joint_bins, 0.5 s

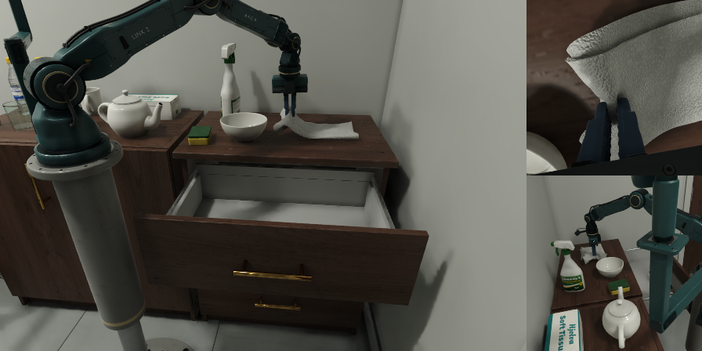R joints -3 62 55 0 59 -44, 643 28 271, 6 0 -100, 72 -69 4, 9. Camera -82 -727 591, 55 69 -47, 78 -63 0

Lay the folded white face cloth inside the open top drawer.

141 101 112 129 162 114 12
